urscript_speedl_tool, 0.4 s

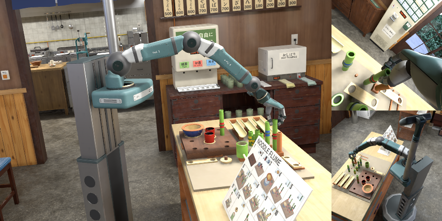R 493 571 1659, 0 100 0, 100 0 4, 18, tips 15 28 125, 24 62 126, 6 61 126. Base. Camera 736, -2 27 96, 100 8 0

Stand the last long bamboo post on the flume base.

speedl(in_tool([0.001, -0.001, -0.033, 0.00, 0.00, 0.00]), a=5)
rq_move(251)
set_thumb([0.002, 0.020, -0.006])
set_index([-0.002, 0.001, -0.002])
set_middle([0.000, -0.008, -0.003])
set_base([0.000, 0.000, 0.000])
